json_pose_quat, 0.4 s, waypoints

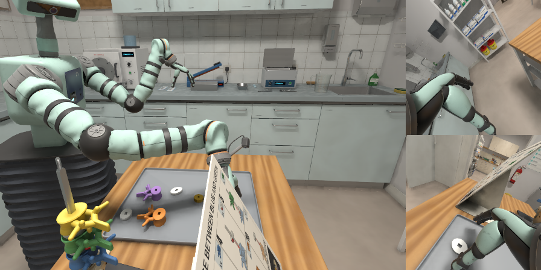R 594 -529 910, 38 -12 -92, -37 -93 -4, 81, tips 12 -11 103, 18 88 104, 3 90 105. L 536 167 1108, 0 0 -100, -100 0 0, 81, tips 13 10 103, 18 -89 104, 3 -90 105. Base. Camera 417 -988 1305, 17 91 -37, 98 -19 -1
{"right": {"position": [0.594, -0.529, 0.910], "rotation": [0.020, 0.961, -0.188, 0.203], "gripper": 0.081, "thumb": [0.012, -0.011, 0.103], "index": [0.018, 0.088, 0.104], "middle": [0.003, 0.090, 0.105]}, "left": {"position": [0.536, 0.167, 1.108], "rotation": [0.000, -0.707, 0.707, 0.002], "gripper": 0.081, "thumb": [0.013, 0.010, 0.103], "index": [0.018, -0.089, 0.104], "middle": [0.003, -0.090, 0.105]}, "base": [0.000, 0.000, 0.000]}

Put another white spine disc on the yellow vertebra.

{"right": {"position": [0.601, -0.525, 0.892], "rotation": [0.030, 0.958, -0.202, 0.203], "gripper": 0.080, "middle": [0.003, 0.089, 0.105]}, "left": {"position": [0.535, 0.167, 1.108], "rotation": [0.000, -0.707, 0.707, 0.001]}, "base": [0.000, 0.001, 0.001]}
